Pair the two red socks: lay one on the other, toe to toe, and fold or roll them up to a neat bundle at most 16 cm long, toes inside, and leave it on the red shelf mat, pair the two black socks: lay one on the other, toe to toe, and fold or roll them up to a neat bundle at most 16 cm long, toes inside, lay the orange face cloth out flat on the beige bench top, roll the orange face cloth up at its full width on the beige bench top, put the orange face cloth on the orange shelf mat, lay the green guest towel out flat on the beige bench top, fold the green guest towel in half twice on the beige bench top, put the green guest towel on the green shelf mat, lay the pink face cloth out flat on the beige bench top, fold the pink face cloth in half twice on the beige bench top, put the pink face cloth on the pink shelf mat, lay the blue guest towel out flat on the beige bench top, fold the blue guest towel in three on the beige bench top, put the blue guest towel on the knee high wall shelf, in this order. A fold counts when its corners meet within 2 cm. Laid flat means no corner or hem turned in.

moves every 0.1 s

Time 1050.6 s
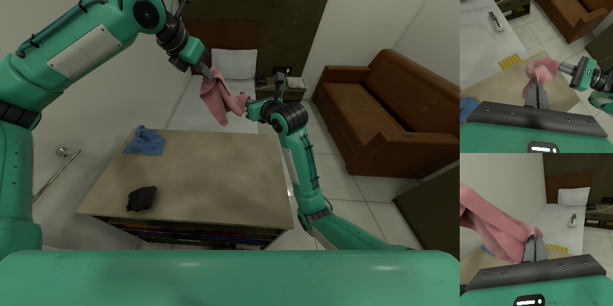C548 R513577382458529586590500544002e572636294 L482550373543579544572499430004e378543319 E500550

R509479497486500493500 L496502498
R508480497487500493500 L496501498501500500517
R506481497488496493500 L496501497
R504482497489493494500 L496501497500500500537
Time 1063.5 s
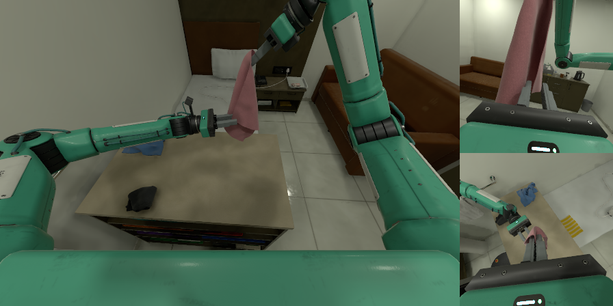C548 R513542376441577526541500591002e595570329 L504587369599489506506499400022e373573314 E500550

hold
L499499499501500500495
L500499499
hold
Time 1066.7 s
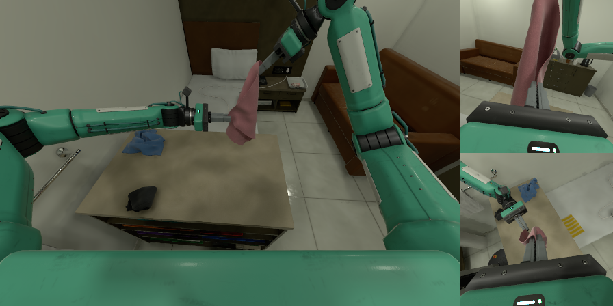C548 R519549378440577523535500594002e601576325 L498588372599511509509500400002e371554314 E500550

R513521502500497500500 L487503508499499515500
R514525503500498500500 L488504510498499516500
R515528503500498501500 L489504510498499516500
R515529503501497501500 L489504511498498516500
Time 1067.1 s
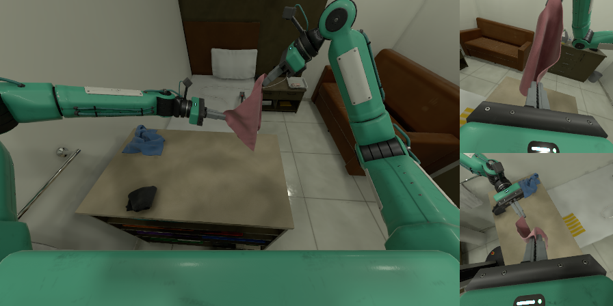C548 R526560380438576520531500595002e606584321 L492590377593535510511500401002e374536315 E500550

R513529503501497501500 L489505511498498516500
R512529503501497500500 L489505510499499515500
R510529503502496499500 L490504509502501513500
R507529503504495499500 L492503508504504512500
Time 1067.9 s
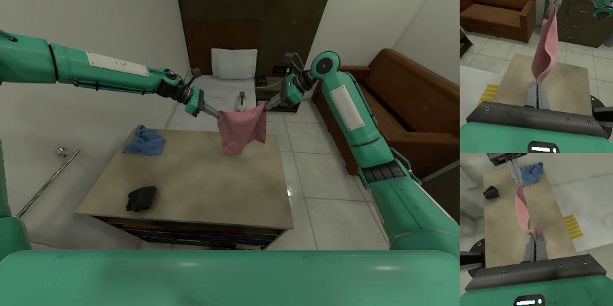C548 R533586383437575518516490598002e612597310 L485595385574566509502511401002e388517318 E500550

R504527503506493498500 L495503506506506511500e511499506
R504526502505494499500 L496504506505505510500e511500506
R503516501503496499500 L497502504503503506500
hold
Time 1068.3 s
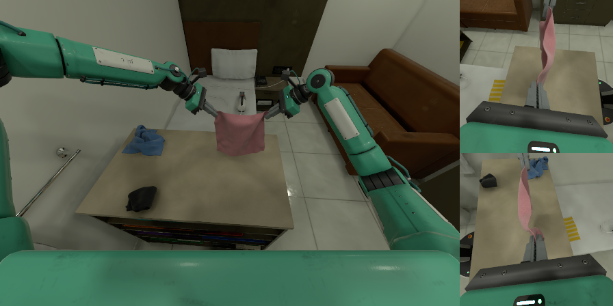C548 R535597385437575518507483598002e613602307 L483596388565575508493517402002e391516319 E500550

hold
hold
hold
hold
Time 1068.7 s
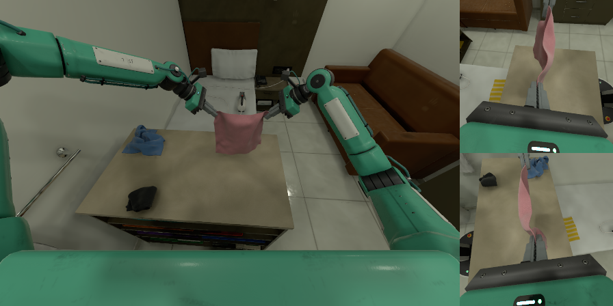C548 R535597385437576518507483598002e613602307 L483596388565575509493517402002e391516319 E500550

R499499499
hold
hold
hold
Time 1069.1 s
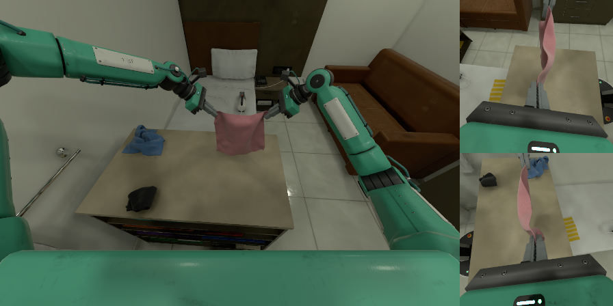C548 R534597385437576518507483598002e613602307 L483596388565575509493517402002e391516319 E500550

hold
hold
hold
hold
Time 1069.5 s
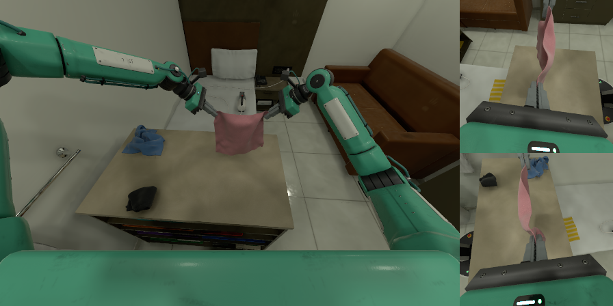C548 R534597385437576518507483598002e613602307 L483596388565575509493517402002e391516319 E500550

hold
hold
hold
hold
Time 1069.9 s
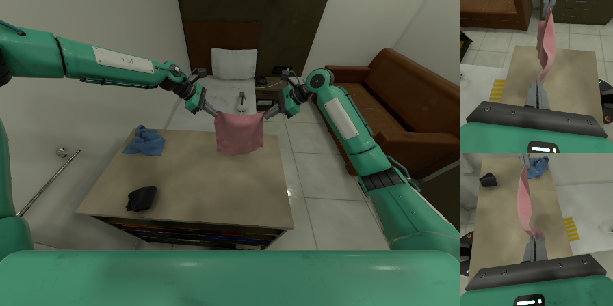C548 R534597385437576518507483598002e613602307 L483596388565575509493517402002e391516319 E500550

hold
hold
hold
hold
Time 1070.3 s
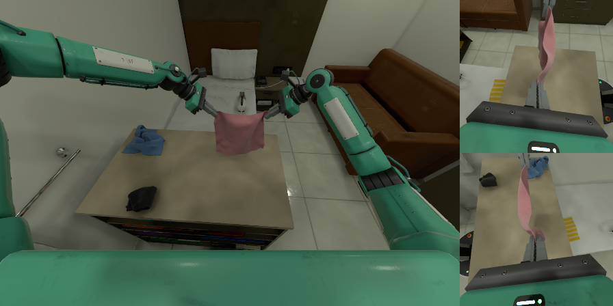C548 R534597385437576518507483598002e613602307 L483596388565575509493517402002e391516319 E500550

hold
hold
hold
hold
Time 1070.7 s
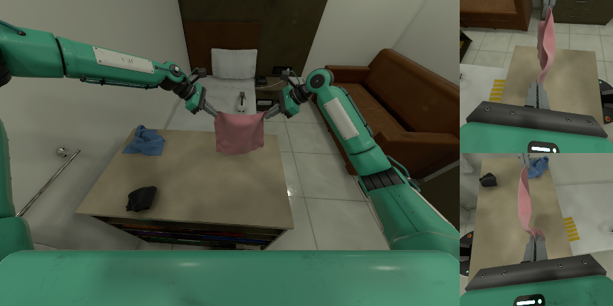C548 R534597385437576518507483598002e613602307 L483596388565575509493517402002e391516319 E500550

hold
hold
hold
hold
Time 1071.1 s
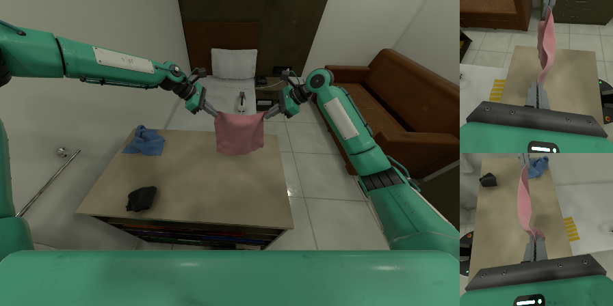C548 R534597385437576518507483598002e613602307 L483596388565575509493517402002e391516319 E500550

hold
hold
hold
hold
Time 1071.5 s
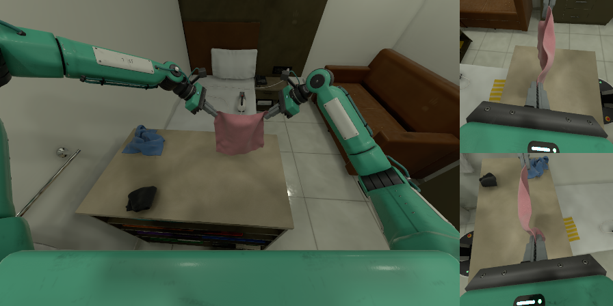C548 R534597385437576518507483598002e613602307 L483596388565575509493517402002e391516319 E500550

hold
hold
hold
R501500509 L500501509e503513507
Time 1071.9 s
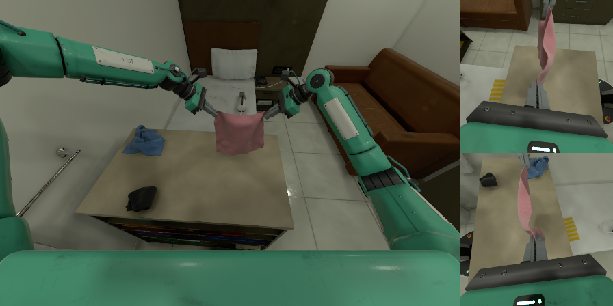C548 R534597385437576518507483598002e613602307 L483596389565575509493517402002e391516319 E500550

R502502519 L500503519e505522512
R502504524 L499505524e508522513
R503505524 L499504524
R504503523 L500503522
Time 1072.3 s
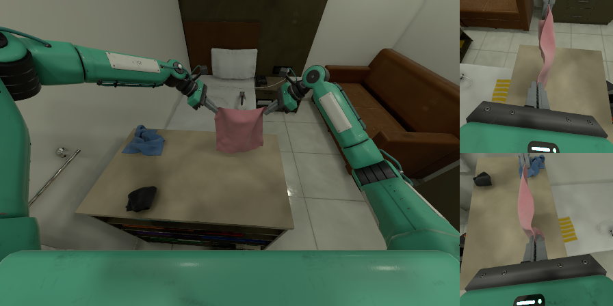C548 R536599396437576517507483598002e609599311 L483599399565575508493517402002e394523323 E500550

R504502522 L500502521
R503502522 L500502522
R503503520 L499503521
R502502512 L500502513
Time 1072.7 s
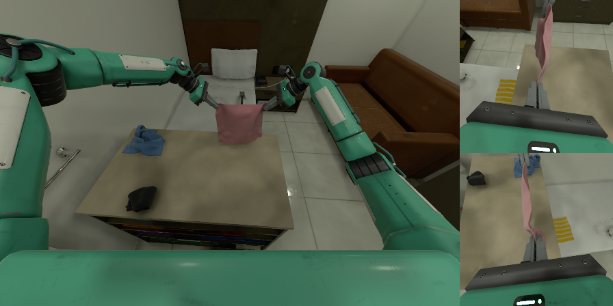C548 R537600405437576517507483598002e604596315 L483600409565575508493517402002e400529327 E500550

hold
L500498498
hold
R500499499
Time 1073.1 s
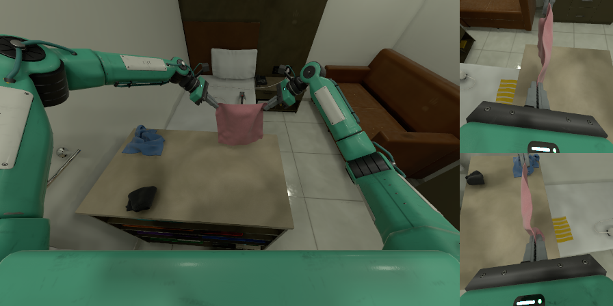C548 R537600405437576518507483598002e604596316 L483600409565575509493517402002e400529328 E500550

hold
L499500500
L499499500
hold
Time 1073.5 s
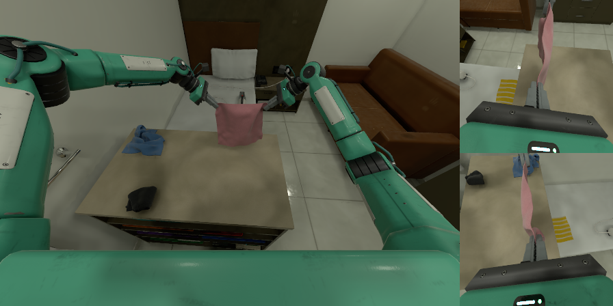C548 R537600406437576518507483598002e604596316 L483600409565575509493517402002e401530328 E500550

hold
hold
hold
hold
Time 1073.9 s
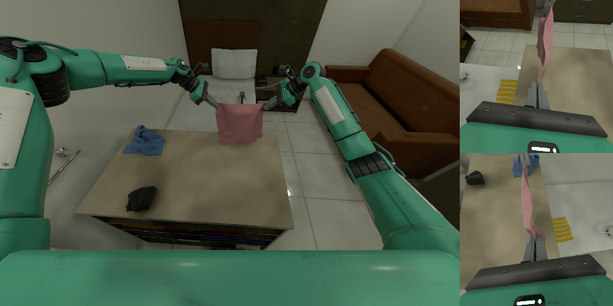C548 R538600406437576518507483598002e604596316 L483600409565575509493517402002e401530328 E500550

hold
hold
hold
hold
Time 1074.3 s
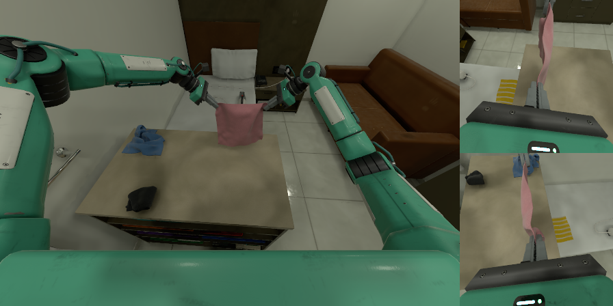C548 R538600406437576518507483598002e604596316 L483600409565575509493517402002e401530328 E500550

hold
hold
hold
hold
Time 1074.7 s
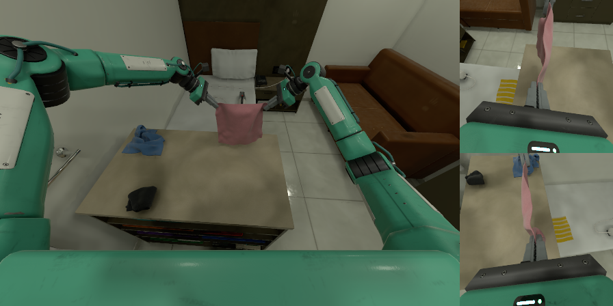C548 R538600406437576518507483598002e604596316 L483600409565575509493517402002e401530328 E500550

hold
hold
hold
hold
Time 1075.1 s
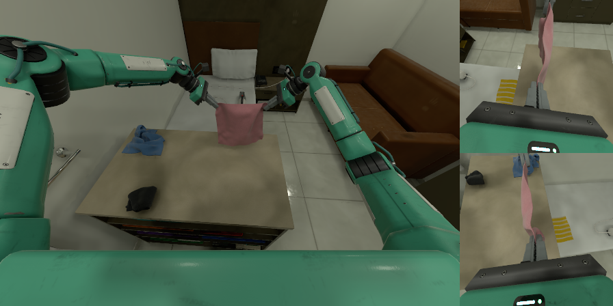C548 R538600406437576518507483598002e604596316 L483600409565575509493517402002e401530328 E500550

hold
hold
hold
hold
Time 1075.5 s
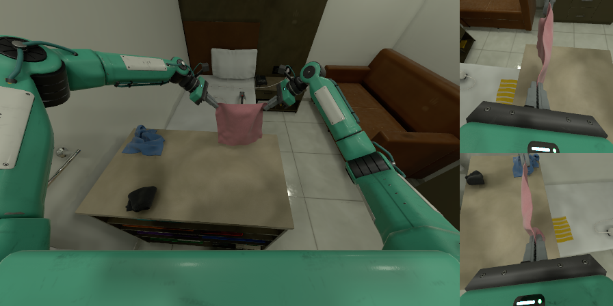C548 R537600406437576518507483598002e604596316 L483600409565575509493517402002e401530328 E500550

hold
hold
hold
hold
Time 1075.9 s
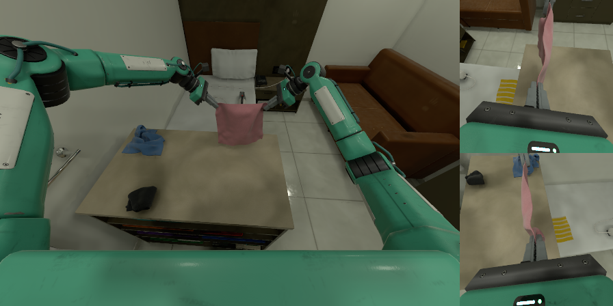C548 R537600406437576518507483598002e604596316 L483600409565575509493517402002e401530328 E500550

hold
hold
hold
hold
hold
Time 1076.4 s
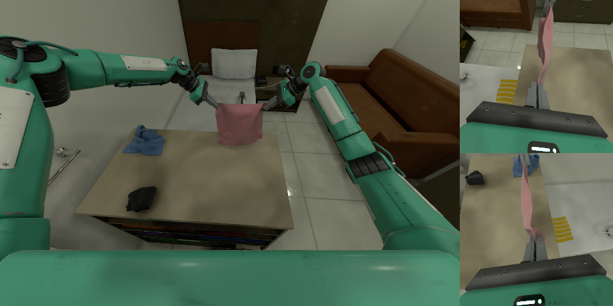C548 R537600406437576518507483598002e604596316 L483600409565575509493517402002e401530328 E500550

hold
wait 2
Le496517503
Le491528503
Le490531503
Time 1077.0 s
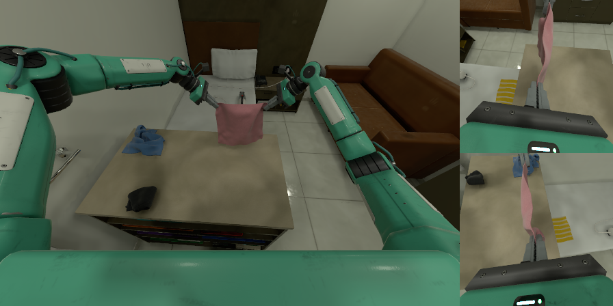C548 R537600406437576518507483598002e603596316 L483600409565575508493517402002e398534328 E500550

Le492531503
Le494531502
Le497531502
Le500532502
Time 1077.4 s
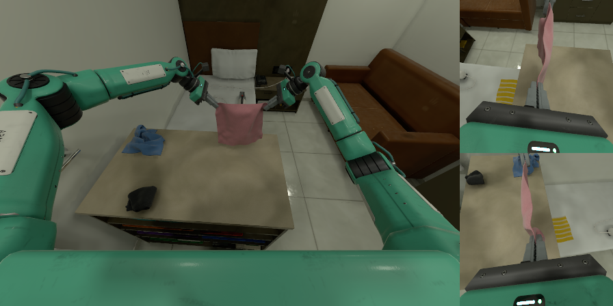C548 R538600406437576518507483598002e604596316 L483600409565575509493517402002e394546328 E500550

Le500532502
Re497500501 Le502542501
Le504539501
L500499499e507533501
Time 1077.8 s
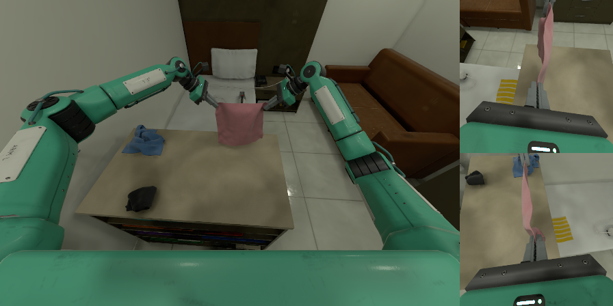C548 R538600406437576518507483598002e604596316 L483600409565575509493517402002e393560328 E500550

Le510533501
Le512533501
Le514531500
Le516532500
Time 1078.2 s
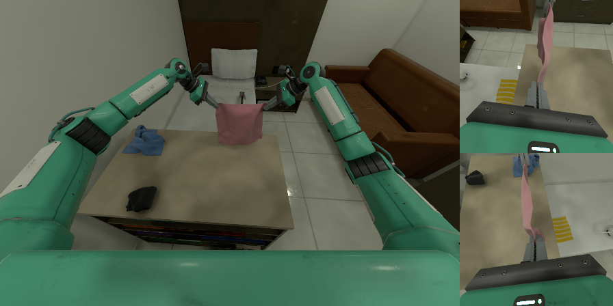C548 R537601406437576518507483598002e603596316 L483601409565575508493517402002e396574327 E500550

Le519530500
Le521529500
Le524527500
Le526526500
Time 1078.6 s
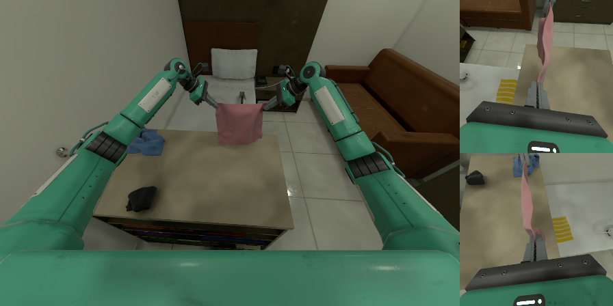C548 R538600406437576518507483598002e603596316 L483600409565575508493517402002e403587327 E500550

Le528524499
Le530522499
Le531519499
R500505495 L500505495e522518497
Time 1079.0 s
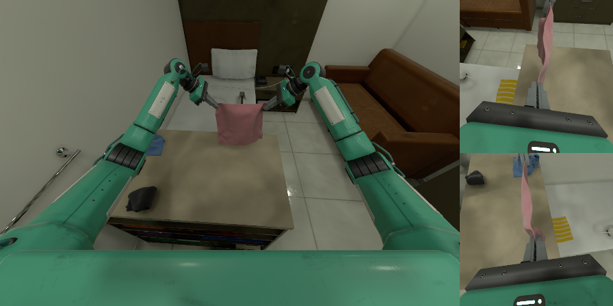C548 R537601406437576518507483598002e603596316 L483600409566575508493517402002e415597325 E500550

R499514490 L499514490e507518493
R499520486 L497520486e497518490
R499520485 L497520484e494517488
R499519483501499500500 L497519483502501501500e494517488
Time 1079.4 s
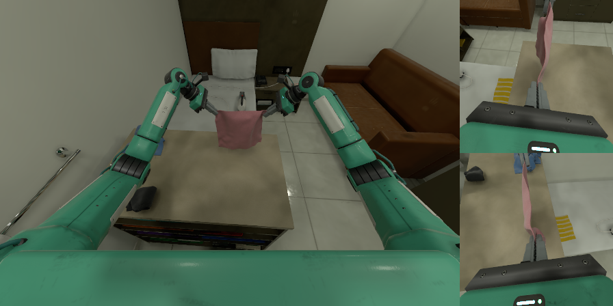C548 R537607402437576518507483598002e606602311 L482607405565575509494517402002e414605321 E500550

R499517481503498499500 L498518481503502502500
R499516480504498497500 L499517480504503502500
R498515480505498497500 L499515480505503502500
R498514479505497497500 L498514480505503502500
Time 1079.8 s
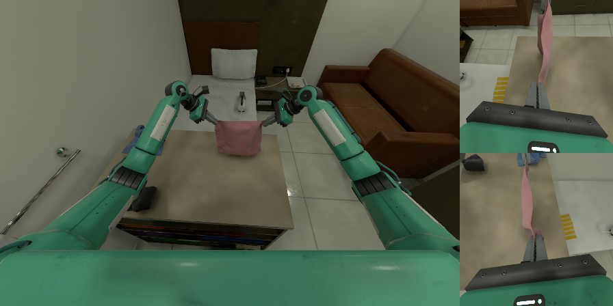C548 R537616393439577521504477597002e610607304 L481616397563577511490523403002e410613314 E500550

R498515478504497497500 L498515479505502502500
R498516478505497496500 L498516477506503502500
R498517476506497496500 L499517475506503503500
R498518475506497496500 L498518475507503503500
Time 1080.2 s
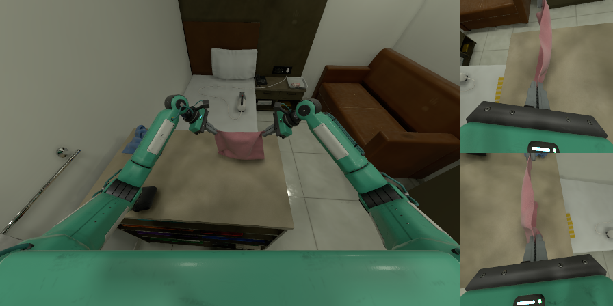C548 R536623384442578524498469595002e615612296 L481623388561578516485530406002e405621306 E500550

R498519474506497496500 L498518474507504503500
R498519474506496496500 L497518474507504504500
R498519474507496496500 L498518474507503504500
R498518474507497496500 L498519475507503503500
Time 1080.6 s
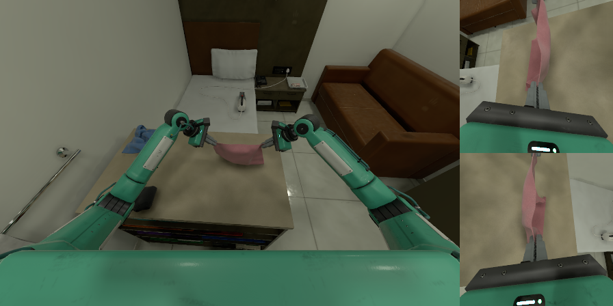C548 R536632373446579529491461592002e620616287 L480631377557579521479539411002e399627297 E500550

R498518473506497496500 L498519474506504503500
R498518473506497495500 L498519474507504503500
R498518473506497495500 L497518474507503503500
R498518473507497496500 L497518473507503503500
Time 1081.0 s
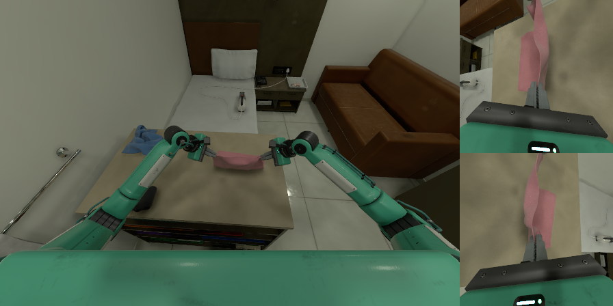C548 R535639363449580533485454588002e625618278 L479639368555579526473546416002e393632286 E500550

R498518473507496496500 L498517472507503503500
R497518473506496496500 L498517472507503503500
R498517473506497496500 L498517473507503504500
R497517473506497496500 L498518473507504504500
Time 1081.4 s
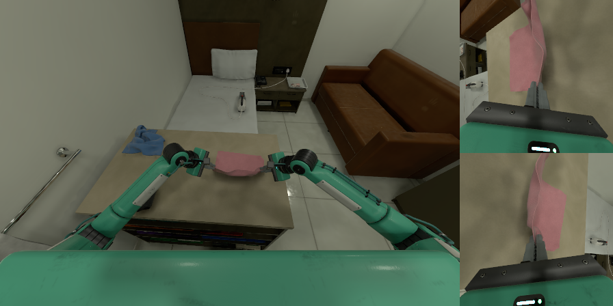C548 R534647352452579538478447582002e629619268 L478647356553579532467553422002e387635275 E500550

R497517473507497495500 L498517473507504503500
R497517473507497495500 L498517473507503503500
R498517473506497496500 L498517473507503503500
R498517473506497496500 L498517473507503503500
